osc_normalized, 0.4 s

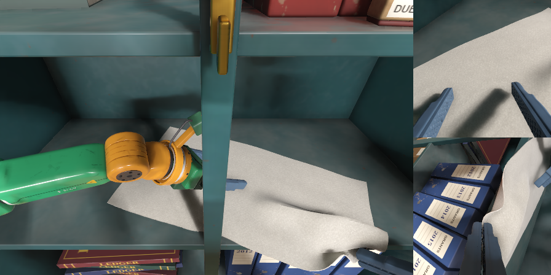R 278 -250 3, 65 49 -58, 47 34 81, 2. L 447 -42 22, 47 -64 -61, -82 -58 -1, 80. Head 0 38. Camera 138 -1 351, 79 0 -61, 0 -100 0

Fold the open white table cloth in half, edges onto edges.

[0.000, 0.000, 0.000, 0.000, 0.000, 0.000, 1.00, -0.001, -0.004, -0.047, 0.000, 0.000, 0.000, -1.00, 0.000, 0.000]
